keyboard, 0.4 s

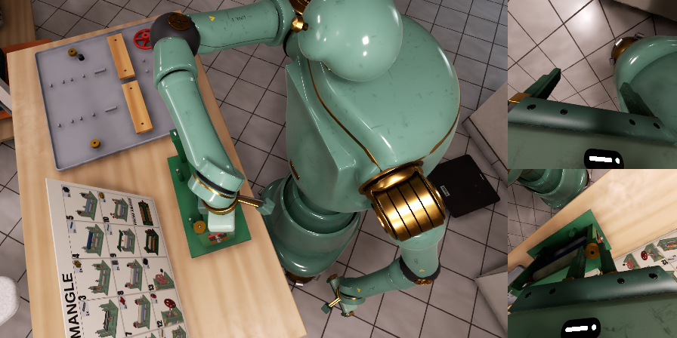R -55 727 216, 1 100 0, 1 0 -100, 25. L 311 1342 102, -1 100 -1, -35 0 94, 110. Base. Camera 1765, 1 91 42, 100 -1 0

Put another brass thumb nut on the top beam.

R> e50 x25
